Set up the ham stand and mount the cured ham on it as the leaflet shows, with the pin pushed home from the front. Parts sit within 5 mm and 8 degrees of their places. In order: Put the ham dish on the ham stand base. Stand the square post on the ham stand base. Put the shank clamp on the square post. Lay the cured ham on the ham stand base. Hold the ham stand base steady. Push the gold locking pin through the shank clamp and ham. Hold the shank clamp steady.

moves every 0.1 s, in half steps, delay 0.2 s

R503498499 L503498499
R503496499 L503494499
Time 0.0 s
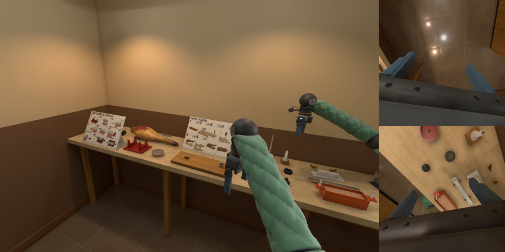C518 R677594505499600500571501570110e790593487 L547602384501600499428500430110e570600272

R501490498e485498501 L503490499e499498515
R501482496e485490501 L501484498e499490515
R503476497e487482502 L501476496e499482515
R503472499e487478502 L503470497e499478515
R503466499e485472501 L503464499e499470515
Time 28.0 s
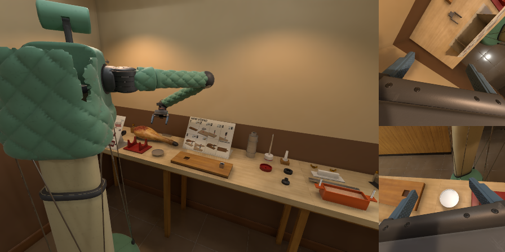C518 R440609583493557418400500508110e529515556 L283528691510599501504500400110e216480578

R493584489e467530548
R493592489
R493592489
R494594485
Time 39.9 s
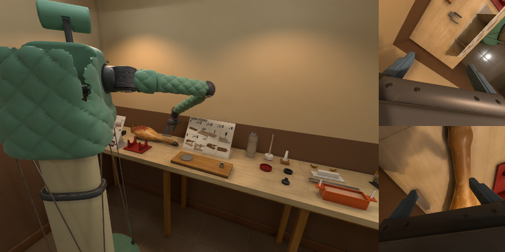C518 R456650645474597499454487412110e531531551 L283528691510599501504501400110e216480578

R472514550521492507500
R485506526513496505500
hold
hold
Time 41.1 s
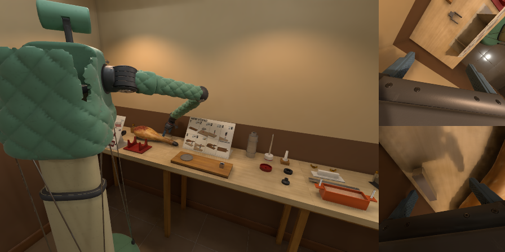C518 R444665663466593514461500408110e521541564 L283529692510599501504500400110e216480578

R489520501
R492512499501500498500
hold
hold
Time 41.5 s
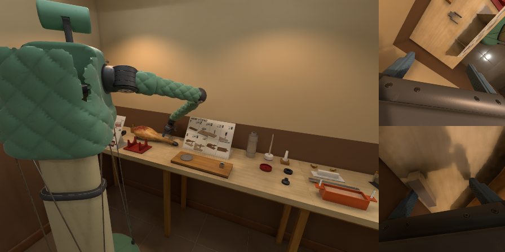C518 R443670664466593515461500408110e518545566 L283528691510599501504501400110e216480578

hold
R499496497500500500460
R499496497500500500460
R499496497500500500460
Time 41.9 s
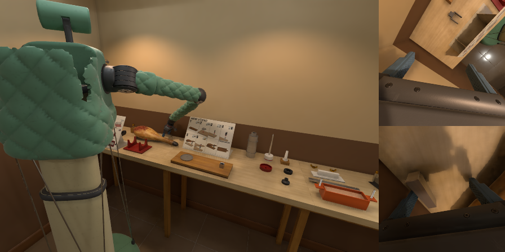C518 R442670664467593515461500408110e517545567 L283528692510599501504500400110e216480578

R499496497500500500460
R499496497500500500460
R499496497500500500460
R497496497501500498460
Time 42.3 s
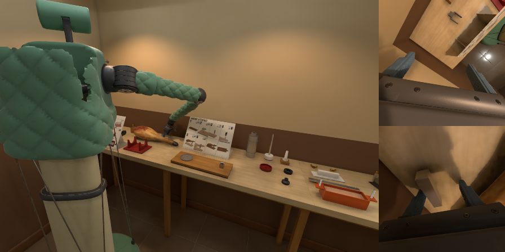C518 R443670664466593514461500408060e517545567 L283528691510599501504500400110e216480578

R499496497501500498478
hold
hold
hold
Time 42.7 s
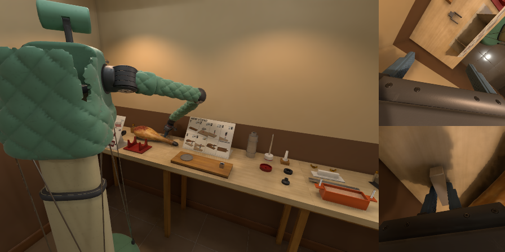C518 R442670664467593515461500408021e517545567 L283528692510599501504500400110e216480578

hold
R503470484
R510446470499500497500
R529432453496500488500
R545434437490500480500
R557440424487500477500e526458473
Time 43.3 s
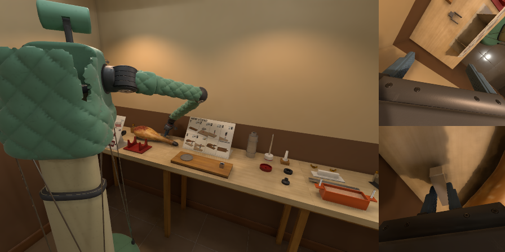C518 R444665661468594514461501408021e520542564 L283528692510599501504500400110e216480578

R566446419488500475500e529460465
R573452417488500475500e529470459
R573460415488500475500e527474457
R575462411488500475500
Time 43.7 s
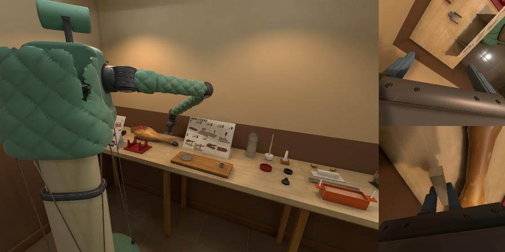C518 R456653646483598508461500408021e529532554 L283528691510599501504501400110e216480578

R573464409488500475500
R576464406488502473500
R573468409488502475500
R576472408486500474500
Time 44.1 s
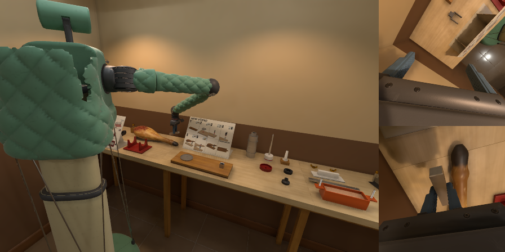C518 R472646628501600499460500408021e537526539 L283528692510599501504500400110e216480578

R575474409488500475500
R576478408488500473500
R575482403488500475500
R575484405488500475500
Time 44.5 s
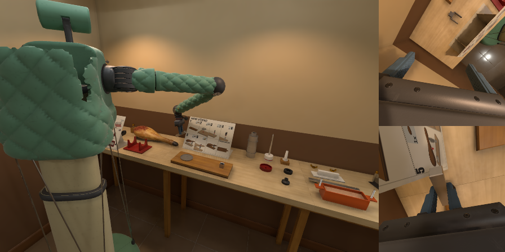C518 R488640609519598491460499408021e543523524 L283528691510599501504501400110e216480578

R576484408488502475500
R573484409488502473500
R574486407488500473500
R573486409488500475500
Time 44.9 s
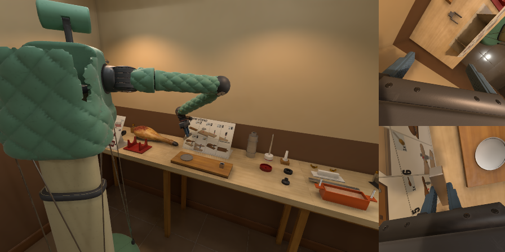C518 R505637589537591483459499409021e546521509 L283528691510599501504500400110e216480578

R578486406488500475500e505496449 Le518508515
R573486409490500473500e504498451
R571488410490500473500e502494456
R570494406488500475500e501490465
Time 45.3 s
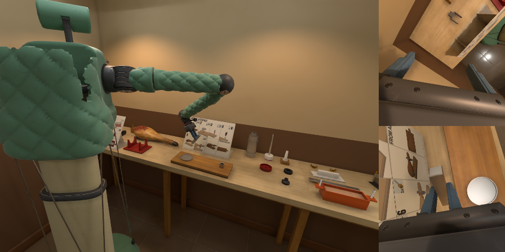C518 R521634570553581475459499409021e548518495 L283528692510599501504500400110e216480579

R570496407488500475500e500488470
R570498406490500473500e499488472
R570498407490500473500e500490477
R570502406488500473500e499490483
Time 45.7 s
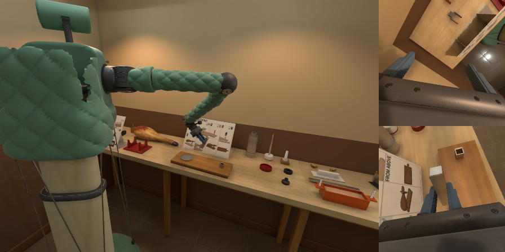C518 R537633551567568469459499409021e548515483 L283528691510599501504501400110e216481579

R569506409489500475500e499492497
R571510410489502475500e500494500
R569512414489500475500
R551524437492500480500e502502543
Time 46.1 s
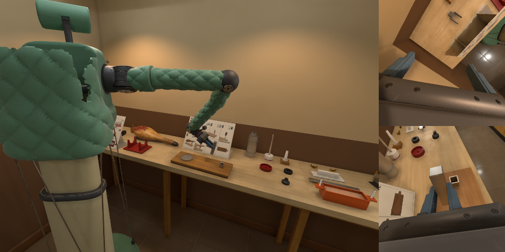C518 R552634532578552465459500409021e548512476 L283528691510599501504500400110e217481579

R529532457494500485500e503510566
R511524480e502510558
Re500508530
hold
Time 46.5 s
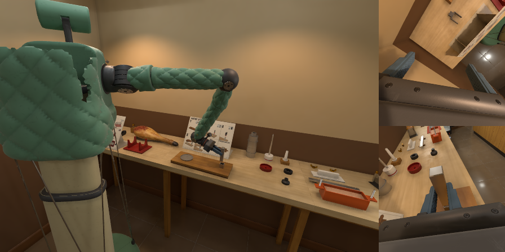C518 R563639518584537462458500409021e548511481 L283528691510599501504501400110e217481579

hold
hold
hold
R498500499500500500505
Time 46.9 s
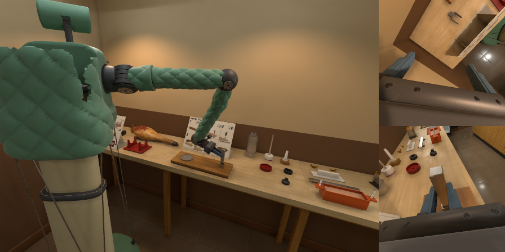C518 R564641517585537461458500409021e548511484 L283528692510599501504500400110e216481579

R500504500499500497500
R500506500
R499506497e498508531
R499506496
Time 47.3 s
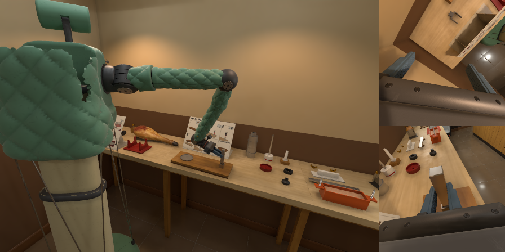C518 R564642517585536461458500409021e548512485 L283528691510599501504500400110e217481579

R498508495
R499508497
R499508497
R499508497
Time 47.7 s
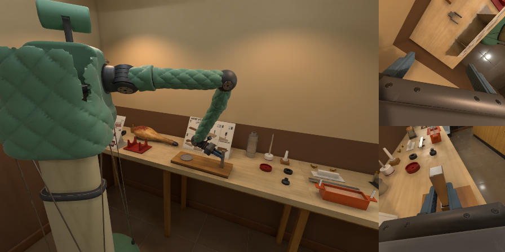C518 R564644517585536461458500409022e548512488 L283528692510599501504500400110e217481579

R498508499
R498508499
R499506497
R499506497
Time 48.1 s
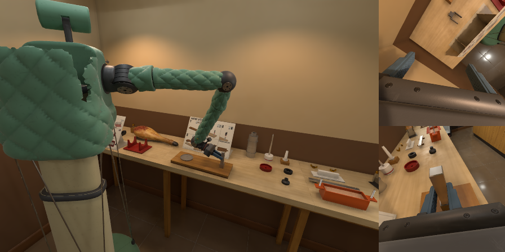C518 R564646517585536461458500409022e548514491 L283528691510599501504500400110e217481579

R499506497
R499506497
R499506497
R499506497
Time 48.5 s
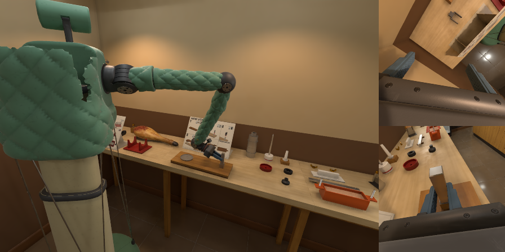C518 R564648517585536461458500409022e548515493 L283528691510599501504500400110e216481579

hold
hold
hold
hold
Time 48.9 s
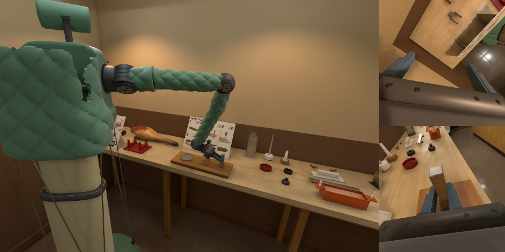C518 R564650517585536461458500409022e548516494 L283528692510599501504500400110e217481579

hold
R499498497
hold
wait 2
R499498496500500500526
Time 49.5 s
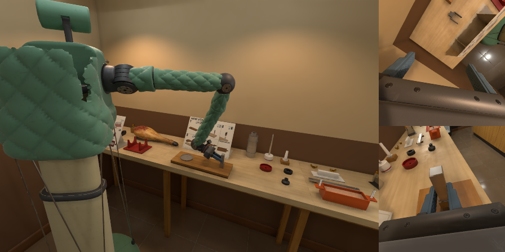C518 R564650517585536461458500409022e548516494 L283528691510599501504500400110e217481579

hold
hold
R498496499
hold
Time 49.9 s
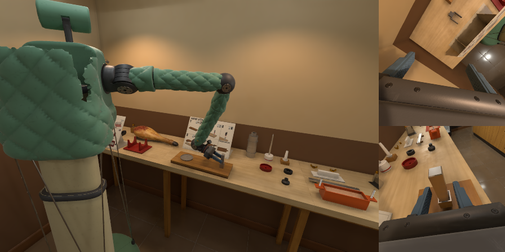C518 R564651517585536461458500409048e548516494 L283528691510599501504500400110e217481579

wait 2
R477488507
R454478518500500500504
R437472529502500501500
R431472534506502500500
R419480544514504503500
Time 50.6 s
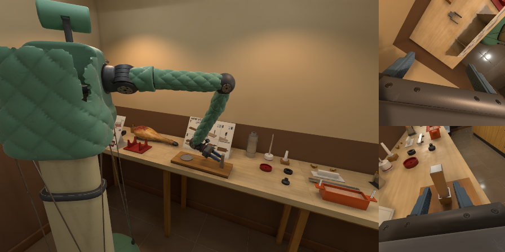C518 R559649519585536461458500409048e548516495 L283528691510599501504500400110e217481579

R411488556520504505500
R407492563519506506500
R403494568521506507505
R405494567521508505500
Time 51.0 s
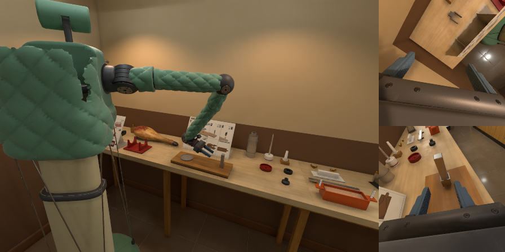C518 R543645529583541463457507410052e548518498 L283528691510599501504500400110e217481579

R403492566521508505503
R409490564519508506500
R409490562519508506500
R406490565521508507500
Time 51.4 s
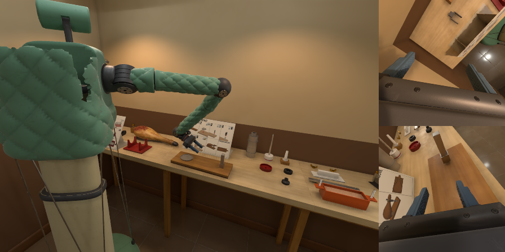C518 R523644544579550466451519415060e546524508 L283528692510599501504500400110e217480579

R407490563521508507505e479528573
R406490565518508508500e475526580
R406490572518510508500
R407490568518510508500
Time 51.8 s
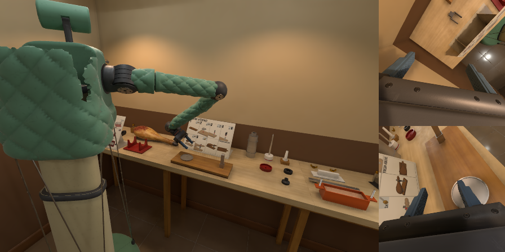C518 R504643557575559469445528421065e543530520 L283528691510599501504500400110e216480579

R410490566518510508505
R409490564518510508500
R411490563518510508500
R409488562518510508500e458522579
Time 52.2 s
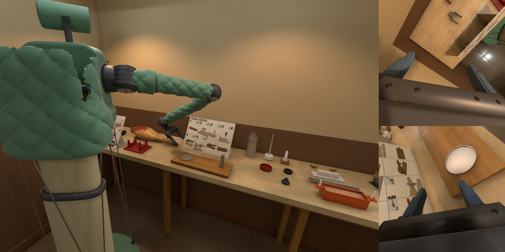C518 R484641573569567473438534429070e538535535 L283528692510599501504500400110e216480579

R407488561518512508505
R404486565518512508500
R404486565518512510503
R404486565518512510500
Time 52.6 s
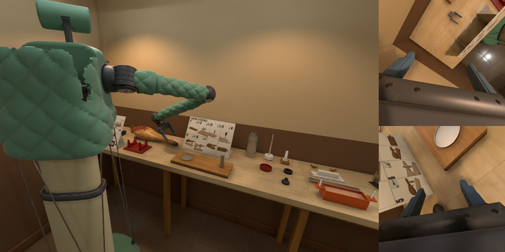C518 R465640587562575477430539440075e530539549 L283528691510599501504500400110e216480578

R407486561516512510500
R407486563516512510500
R407484563516514510505e440518570
R402486564516514510500e436518571
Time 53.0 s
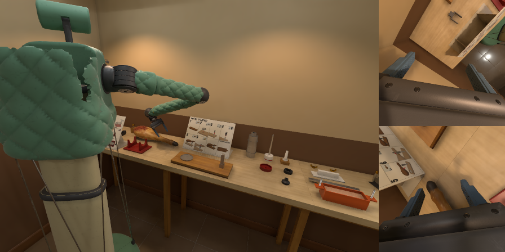C518 R445637601555581481423541451078e521544562 L283528692510599501504500400110e216480578

R402490564516512510500e433520568
R403492562515512511500
R403490562515514511505
R408490560515514511500
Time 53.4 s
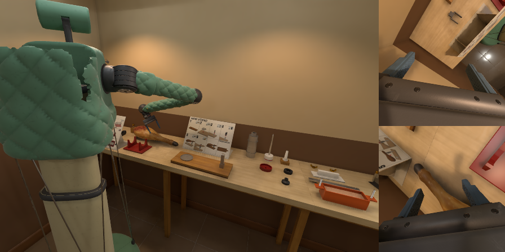C518 R425636615548587485416540464083e509548575 L283528692510599501504500400110e216480578

R405490561515514511500
R404490558515514511500
R398490558515514511500
R396492558513514513500e417518552
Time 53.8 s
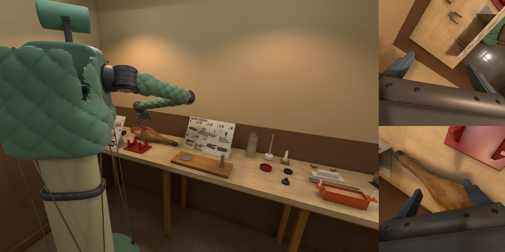C518 R405634629539592490410536477088e496552586 L283528692510599501504500400110e216480578

R399496554513514513505
R399500554513514513500
R401506555513514513500
R399510554513516513497
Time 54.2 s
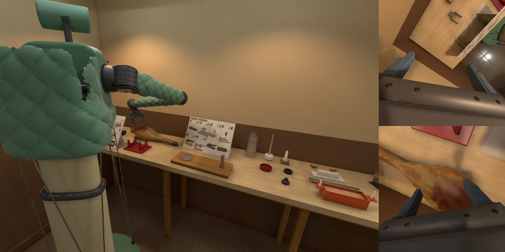C518 R383633642530595495405529490088e481556595 L283528692510599501504500400110e216480578

R402516551513516513500
R401522549512516515500
R404528546510514514500
R404534546510514514500
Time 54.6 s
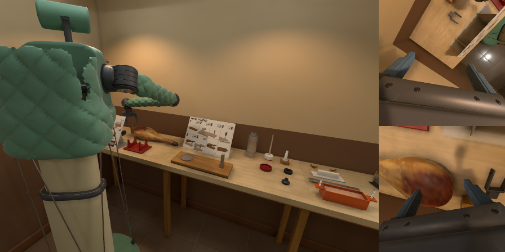C518 R362636654521598500402521503090e465561602 L283528691510599501504500400110e216480578

R407538544510516514500
R410546541510516514500
R419550540510514514500
R436542533509512511500
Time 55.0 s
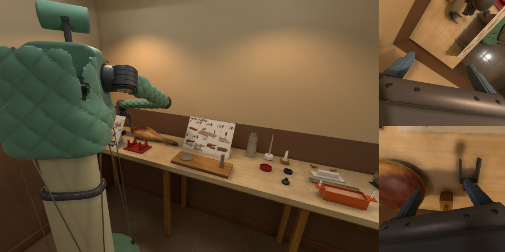C518 R341643664512599504402511516090e447568606 L282528691510599501504500400110e216480578

R456530523508508509500
R479516512504504506500
R497506503
hold
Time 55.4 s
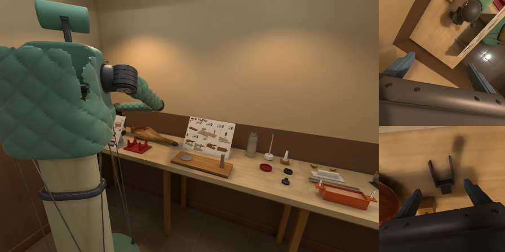C518 R326652671505600508403502525090e434574606 L282528692510599501504500400110e216480578

hold
hold
hold
R503498497
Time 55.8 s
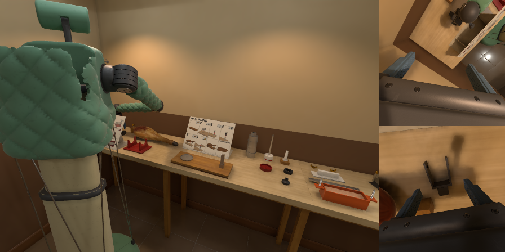C518 R325653672503600509403501525090e433574606 L283528691510599501504501400110e216480578

R505498498
hold
R504496499
hold
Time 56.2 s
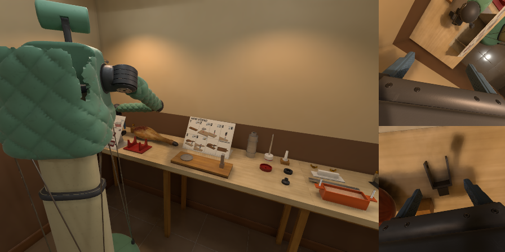C518 R325654672504600509403501525090e433574606 L282528691510599501504500400110e216480578

hold
R506522502
R510548508
R509562510
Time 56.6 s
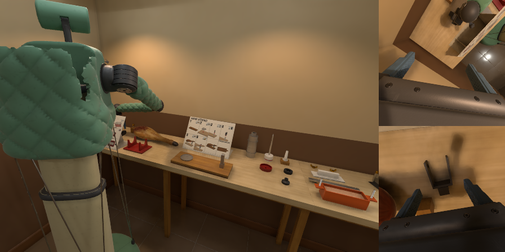C518 R325654672504600509403501525090e433574606 L282528691510599501504500400110e216480578

R505558510
R504552506
R505540504
R504520499
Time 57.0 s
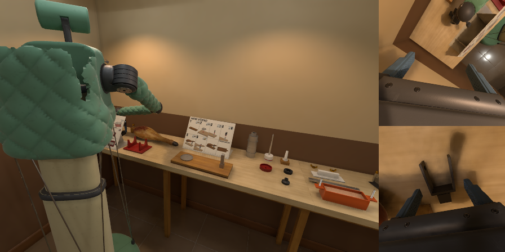C518 R327666674504600509403501525090e430579604 L282528691510599501504500400110e216480578

hold
hold
hold
R503498499499500502460
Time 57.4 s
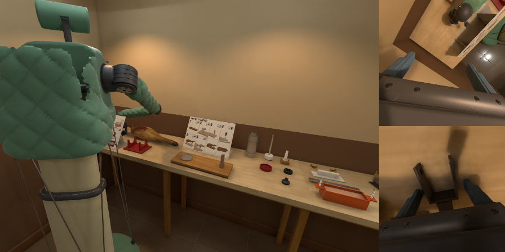C518 R327671675504600509403501525090e429581603 L282528691510599501504500400110e216480578

R501498498499500502460
R503498499500500500460
R501496498500500500465
hold
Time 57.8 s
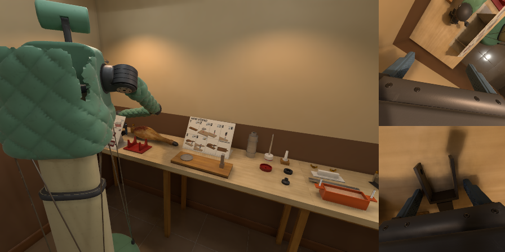C518 R327671675503600509403500525077e429581603 L282528691510599501504500400110e216480578

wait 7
R503494497
hold
hold
hold
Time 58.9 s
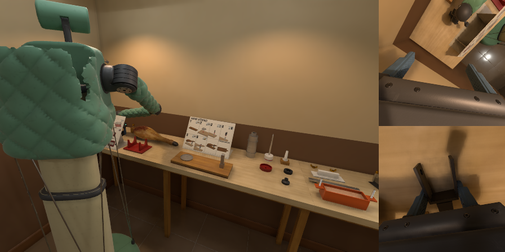C518 R327671675503600509403501525058e429581603 L282528691510599501504500400110e216480578

R500470494501500503500 L524498479499500502500
R501444490501502504500 L546498459501500504500
R518428479497510514500e541484503 L568496443500500506500
R535420465494516525500 L581494435500500506500
